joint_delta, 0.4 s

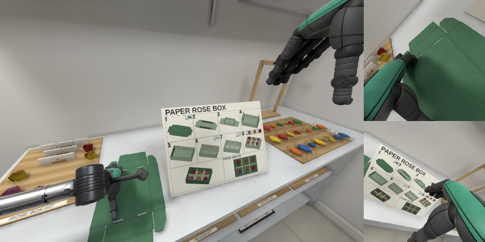R joints 127 63 -52 116 95 -115 52, 399 -243 1173, 0 0 -100, 100 0 0, 96, tips 15 -12 123, 21 106 124, 4 106 125, -13 107 122, -28 104 102. L joints 92 53 -92 123 39 -82 86, 516 149 777, 1 4 -100, -98 -18 -2, 96, tips 15 37 106, 21 -130 107, 4 -130 109, -13 -131 104, -31 -125 83. Torso joints 149. Base. Head -8 13. Camera 209 -14 1215, 87 -14 -46, -14 -99 4

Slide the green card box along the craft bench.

R501499500499499499500500 L486535480619470446560499t500499501i500500500m500503501r500500500l500500500 B500500500
